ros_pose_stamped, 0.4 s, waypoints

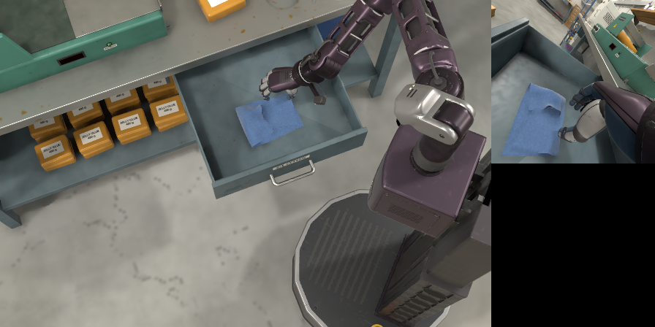R 428 -190 809, 6 4 -100, 91 40 7, 43, tips 12 12 105, 18 67 106, 4 67 106, -10 67 102, -24 69 92. Camera 147 504 2571, 15 -27 -95, -91 -41 -3
pose: {position: {x: 0.4277, y: -0.1905, z: 0.8094}, orientation: {x: 0.548, y: 0.836, z: 0.032, w: 0.017}}
gripper: {position: 0.0429}
thumb: {thumb_x: 0.0123, thumb_y: 0.0116, thumb_z: 0.1046}
index: {index_x: 0.0176, index_y: 0.0674, index_z: 0.1056}
middle: {middle_x: 0.0036, middle_y: 0.0669, middle_z: 0.1056}
ring: {ring_x: -0.0103, ring_y: 0.0673, ring_z: 0.1022}
little: {little_x: -0.0236, little_y: 0.0692, little_z: 0.0919}

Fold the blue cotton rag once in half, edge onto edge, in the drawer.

pose: {position: {x: 0.4617, y: -0.1540, z: 0.7604}, orientation: {x: 0.407, y: 0.901, z: 0.135, w: 0.061}}
gripper: {position: 0.0440}
thumb: {thumb_x: 0.0124, thumb_y: 0.0108, thumb_z: 0.1046}
index: {index_x: 0.0176, index_y: 0.0679, index_z: 0.1055}
middle: {middle_x: 0.0037, middle_y: 0.0673, middle_z: 0.1055}
ring: {ring_x: -0.0103, ring_y: 0.0679, ring_z: 0.1022}
little: {little_x: -0.0235, little_y: 0.0696, little_z: 0.0918}
